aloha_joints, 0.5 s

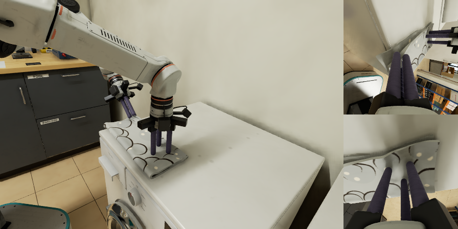R joints 112 -15 31 51 -5 -75 -20, 712 82 29, 0 1 -100, 98 -20 0, 40. L joints 156 69 -5 124 -23 -7 23, 562 283 40, 55 -56 -62, 43 -44 79, 8. Torso joints 693. Camera 777 -424 406, -6 90 -44, 99 10 6
[2.715, 1.202, -0.079, 2.170, -0.408, -0.123, 0.394, 0.07, 1.949, -0.258, 0.535, 0.889, -0.080, -1.312, -0.353, 0.35, 0.693]

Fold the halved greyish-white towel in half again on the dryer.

[2.697, 1.215, -0.068, 2.151, -0.410, -0.136, 0.388, 0.04, 1.944, -0.259, 0.533, 0.889, -0.081, -1.312, -0.354, 0.35, 0.693]
